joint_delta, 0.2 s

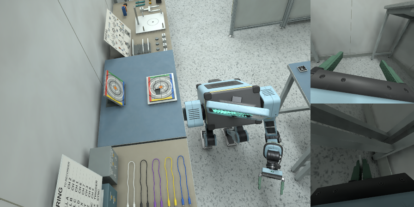R joints 12 22 27 66 -20 8 7, 277 -655 145, 65 -47 -59, 1 -78 63, 5. L joints 64 13 -17 125 12 -57 5, 673 135 598, 92 -34 -20, -36 -93 -7, 110. Torso joints 15. Base. Camera 1054 -356 2158, -59 -8 -80, 6 99 -15

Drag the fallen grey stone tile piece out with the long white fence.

R475492487542507483511495
